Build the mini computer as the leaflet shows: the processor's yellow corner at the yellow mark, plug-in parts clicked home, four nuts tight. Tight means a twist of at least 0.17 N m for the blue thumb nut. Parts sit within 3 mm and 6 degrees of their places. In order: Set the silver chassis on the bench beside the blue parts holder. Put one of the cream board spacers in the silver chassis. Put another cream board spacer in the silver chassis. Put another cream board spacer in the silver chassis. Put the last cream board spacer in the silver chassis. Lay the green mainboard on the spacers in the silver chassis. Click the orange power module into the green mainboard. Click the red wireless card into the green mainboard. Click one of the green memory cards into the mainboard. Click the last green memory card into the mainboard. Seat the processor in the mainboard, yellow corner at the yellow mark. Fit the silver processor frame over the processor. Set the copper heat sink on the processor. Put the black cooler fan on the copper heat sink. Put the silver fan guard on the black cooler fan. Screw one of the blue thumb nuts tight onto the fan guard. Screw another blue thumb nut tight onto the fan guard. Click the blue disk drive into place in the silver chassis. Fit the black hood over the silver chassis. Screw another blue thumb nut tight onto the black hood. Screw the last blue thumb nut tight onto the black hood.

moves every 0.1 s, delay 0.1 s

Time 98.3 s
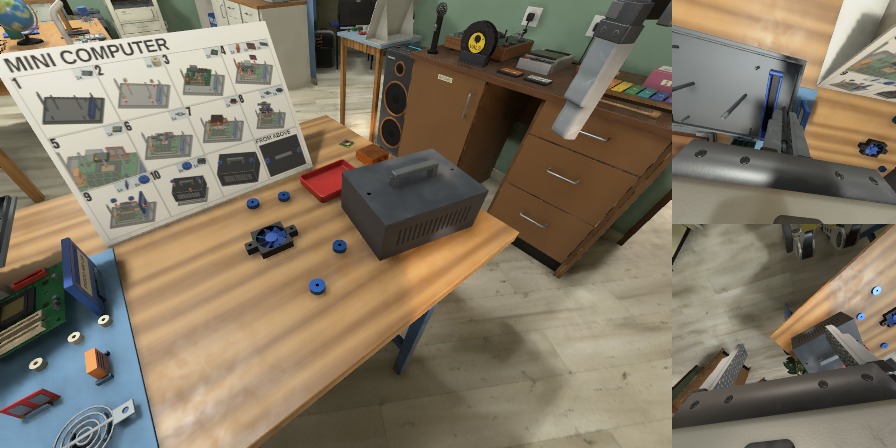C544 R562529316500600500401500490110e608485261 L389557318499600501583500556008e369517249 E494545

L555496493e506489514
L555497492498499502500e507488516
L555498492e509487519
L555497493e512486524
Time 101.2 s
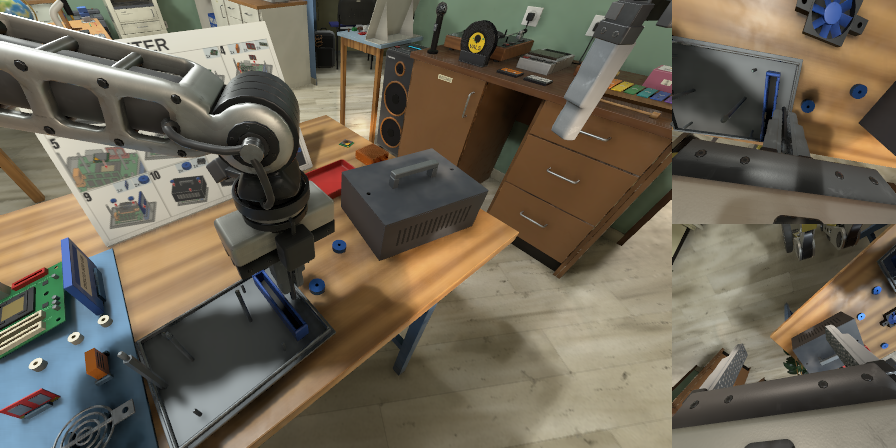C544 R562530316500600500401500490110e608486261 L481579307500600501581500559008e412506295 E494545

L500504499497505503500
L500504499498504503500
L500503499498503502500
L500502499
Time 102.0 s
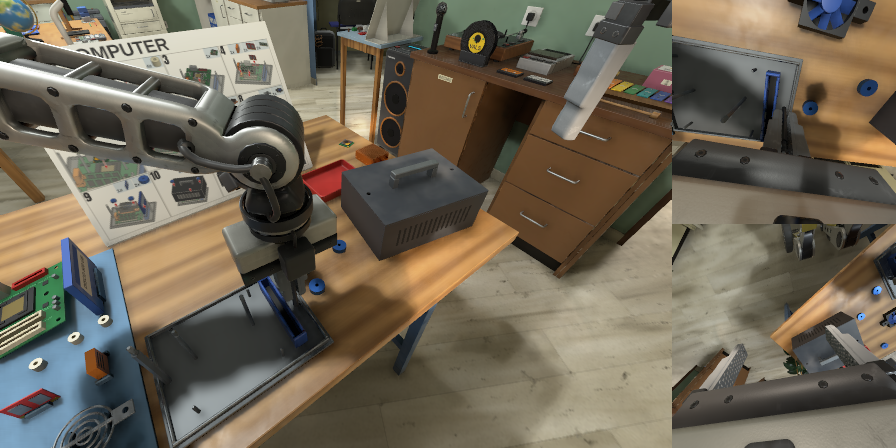C544 R562530316500600500401500490110e608486261 L481583307500600499585501553008e413509297 E494545

hold
L499499499
hold
hold
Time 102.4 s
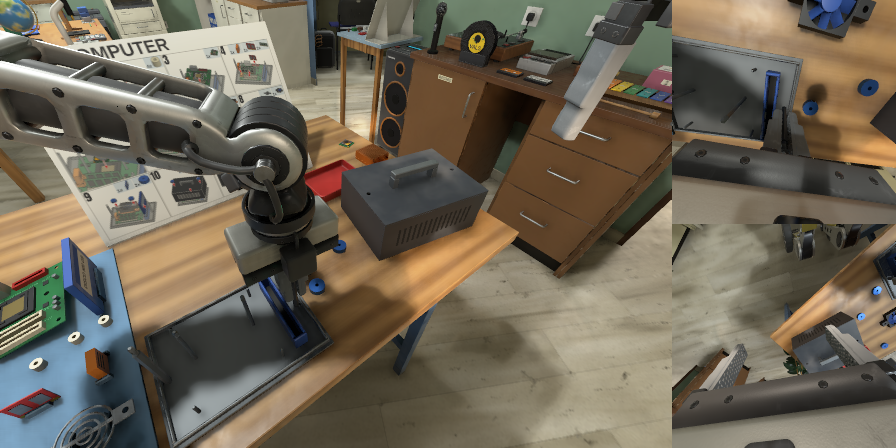C544 R562530316500600500401500490110e608486261 L481583307499600499585501553008e413509297 E494545

L499502499499500500520
hold
hold
hold
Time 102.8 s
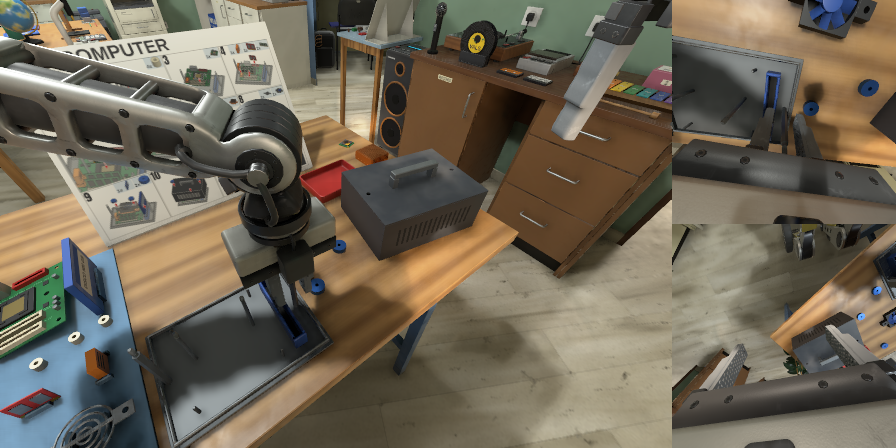C544 R562530316500600500401500490110e608486261 L481584307500600499585500553028e412509297 E494545

L500491500
L499475500501500500500
L500462500
L501458499501500499500
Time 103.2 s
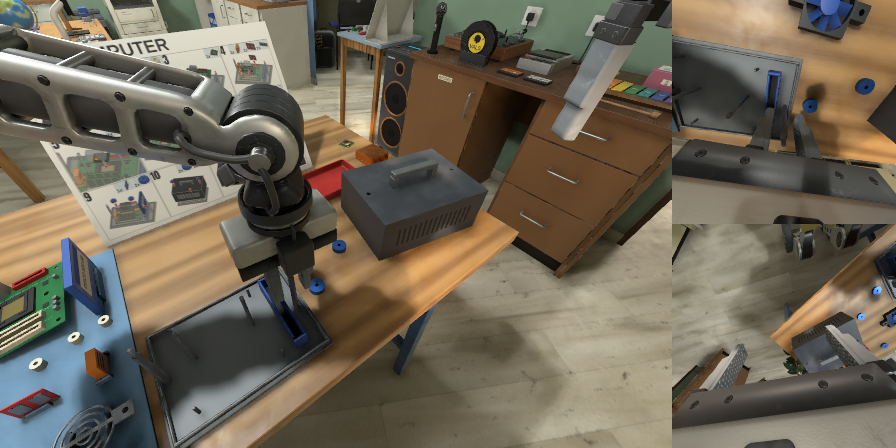C544 R562530316500600500401500490110e608486261 L481579307499600499585501553028e412507296 E494545

L501468500
L500485500e500490495
hold
L500500500
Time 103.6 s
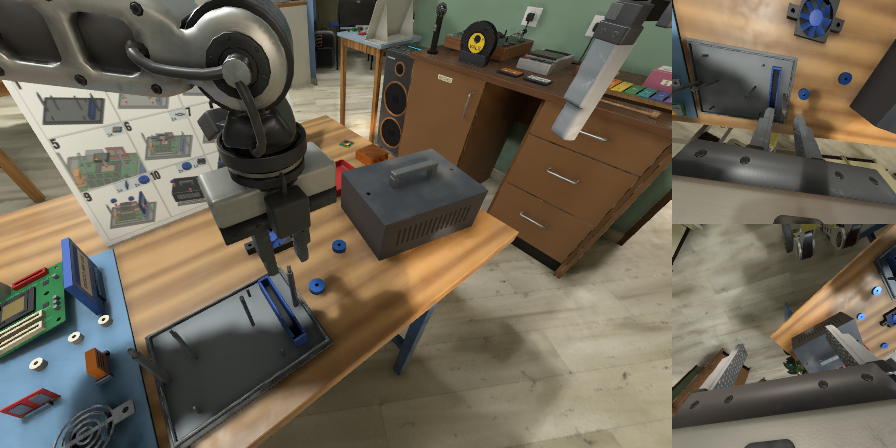C544 R562530316500600500400500490110e608486261 L481566306500600500585500553028e411500293 E494545

hold
hold
L500494500
L500487501
L501482501
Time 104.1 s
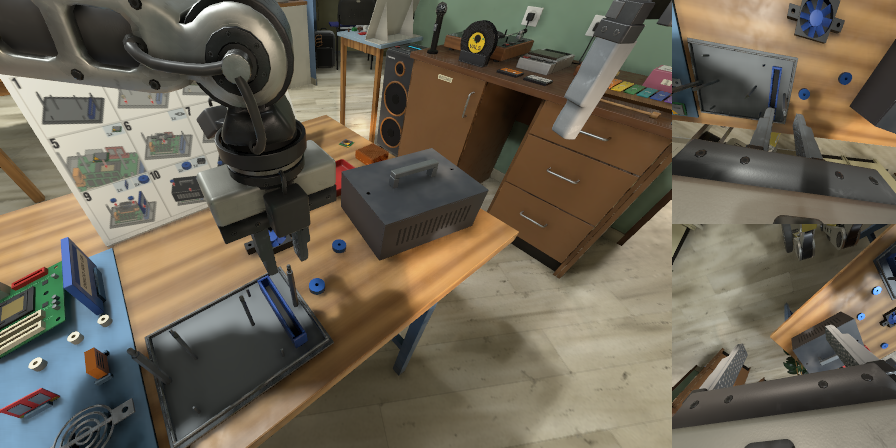C544 R562529316500600500401500490110e608485261 L481565306500600500585500553028e411500292 E494545

L501482500
L501489500
hold
hold
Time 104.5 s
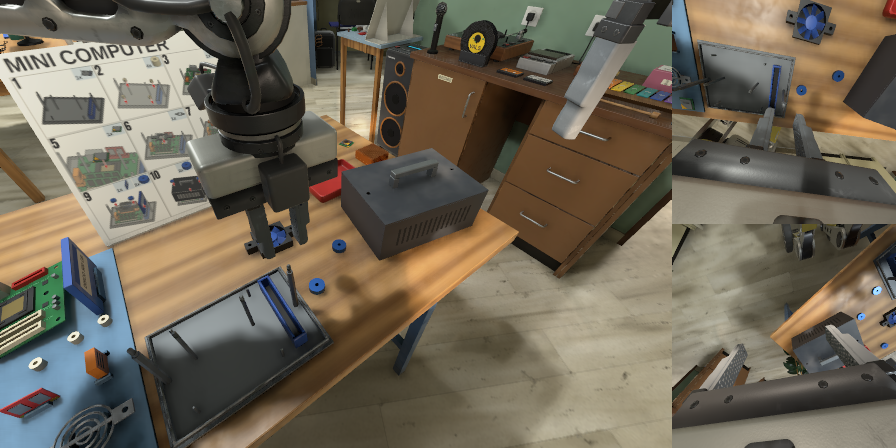C544 R562529316500600500401500490110e608485261 L481559307500600500585500553028e411497291 E494545

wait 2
B500500503
B500500513
L500499500 B500500526
L499499500 B500500540
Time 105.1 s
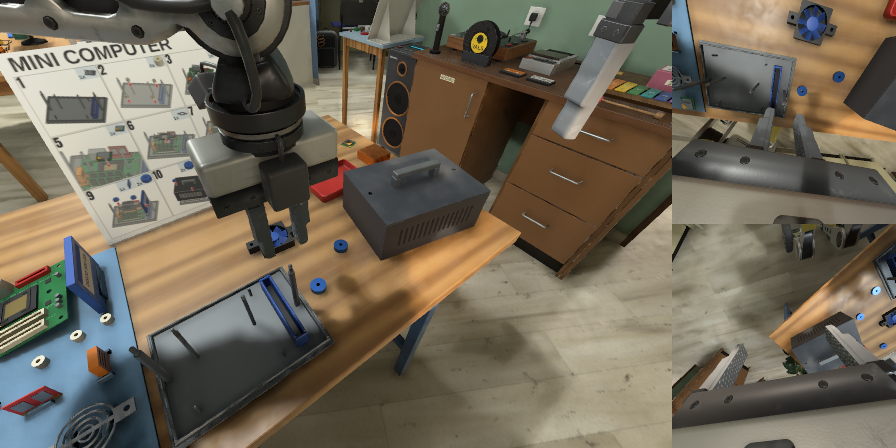C544 R562529316500600500401500490110e608486261 L481559307500600500585500553028e411497291 E494545

R499500501 B500500551
B500500561
B500500569
R499500500 B500500574
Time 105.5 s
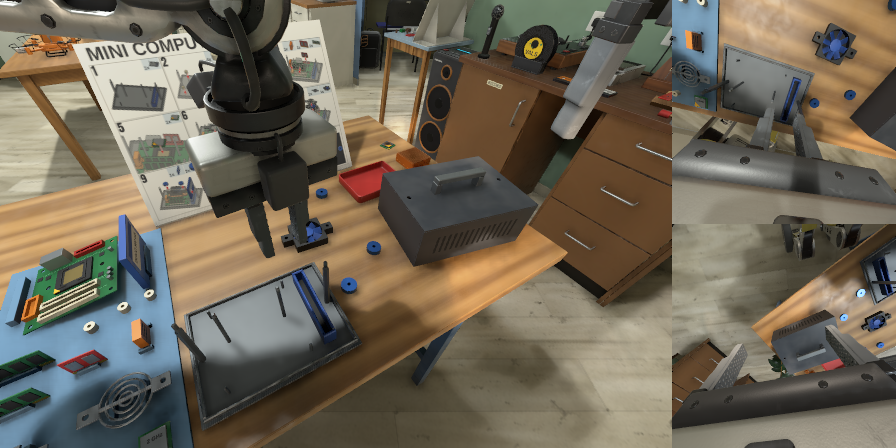C544 R562529316500600500401500490110e608485262 L481559307500600500585500553028e411497291 E494545

B500500576
B500500575
B500500572
B500500566
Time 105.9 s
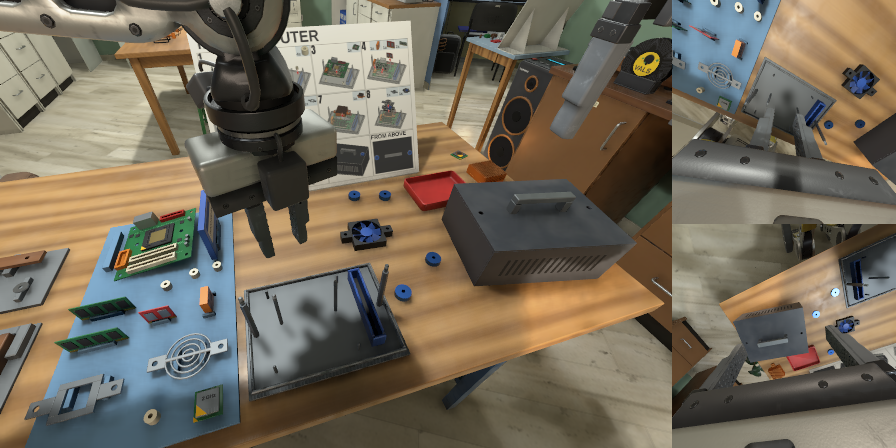C544 R561529316500600500401500490110e608485262 L481559307500600500585500553028e411497291 E494545

B500500558
B500500547
B500500535
R501500499 B500500522
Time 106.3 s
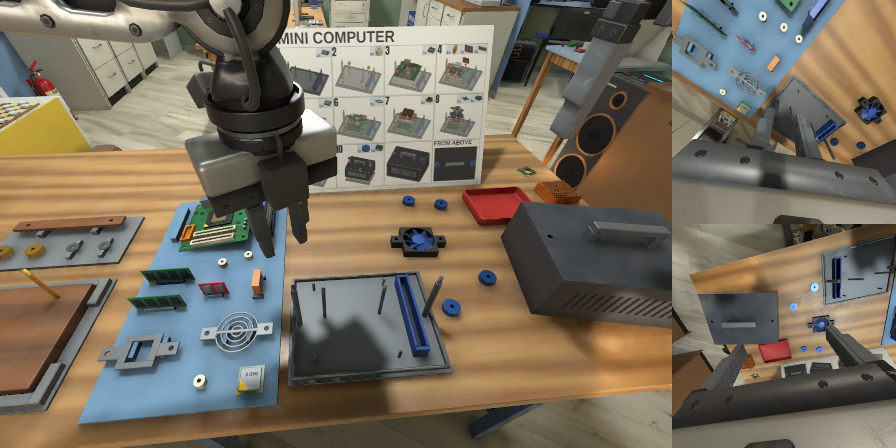C544 R561529316500600500400500490110e608485262 L481559307500600500585500553028e411497291 E494545

hold
L501500500
R501500500
hold
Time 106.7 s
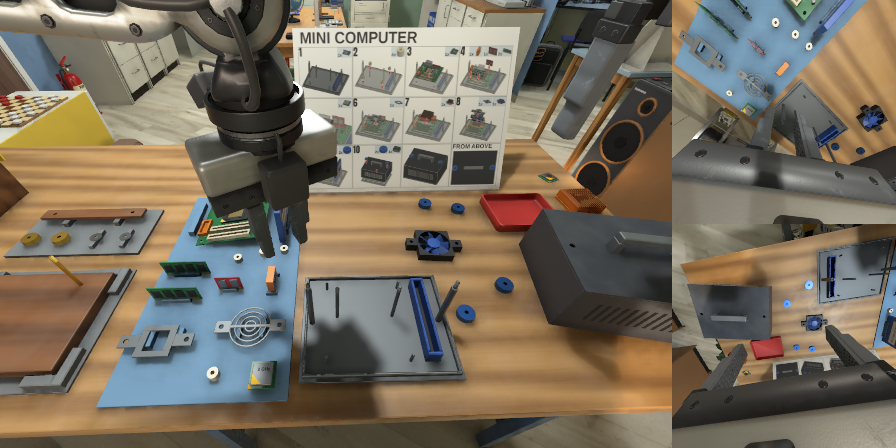C544 R562529316500600500400500490110e608485261 L481559307500600500585500553028e411497291 E494545

hold
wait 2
R502500500500501500500
R504500499500503501500
R507500498501505501500
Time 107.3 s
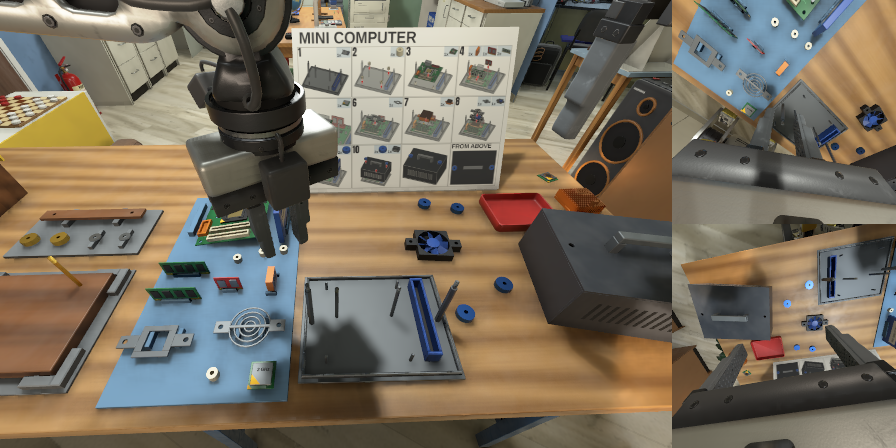C544 R562529316500600500400500490110e608486261 L481559307500600500585500553028e411497291 E494545

R510501498501506502500e506504491
R511501497501508502500e507505489
R513502496501510503500e508508488
R515503495501511504500e510511486
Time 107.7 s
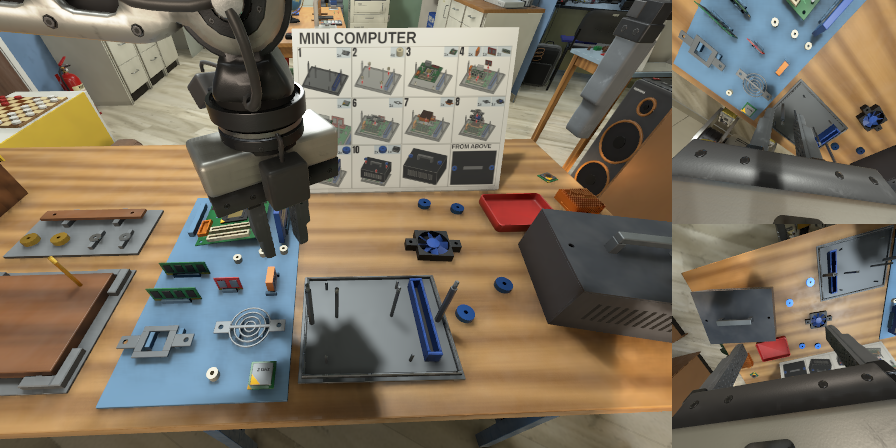C544 R566530315497600501400497500110e611488258 L481559307500600500585500553028e411497291 E494545

R516504495500512505500e511513486
R515505495500512505500e512515486
R514508494500513506500e512518486
R513510494500514507500e512521486
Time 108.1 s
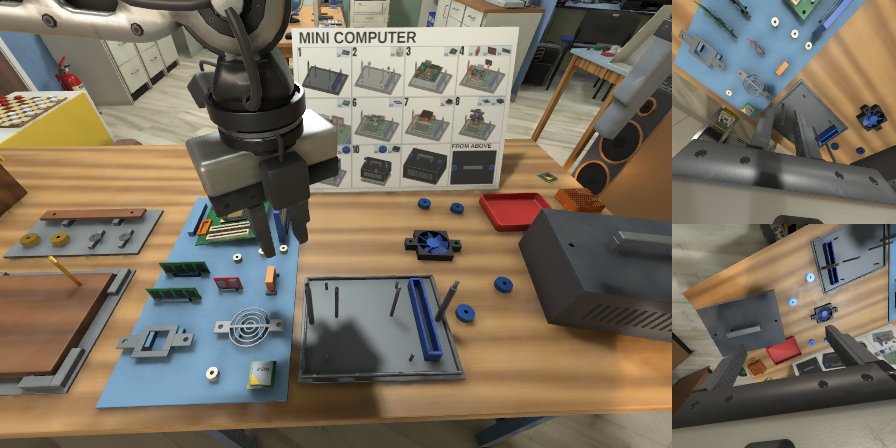C544 R572531313490600503402490517110e615493252 L481558307500600500585500553028e411497291 E494545

R511511494499514508500e512523488
R507513495498513508500e511524491
R504515496498512509500e511529494
R500516497497511510500e510531497
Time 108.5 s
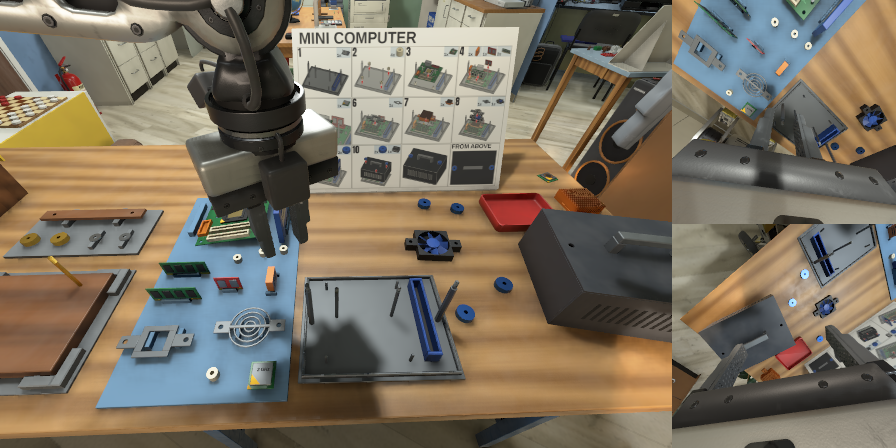C544 R577536310480598505409479536110e621503247 L481559307500600500585500553028e411497291 E494545

R495516497496510510500e508530500
R489517499496508509500e506531506
R484516500495507508500e504530512
R480515501495505508500e503528515
